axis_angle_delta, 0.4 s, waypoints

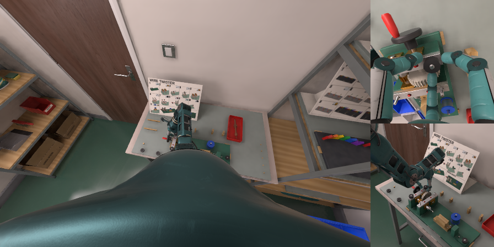R 471 96 120, 0 0 -100, 59 -81 0, 37, tips 0 -27 152, 23 13 153, -23 13 152. Base. Camera 96 5 919, 50 3 -87, 7 -100 0

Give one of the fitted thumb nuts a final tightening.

position: 0.0 0.0 0.0; rotation: 0.66 -0.51 -0.55 0.1; gripper: 2.7; thumb: 0.0 0.5 0.0; index: -0.5 -0.3 0.0; middle: 0.7 -0.4 0.0
base: 0.0 0.0 0.0
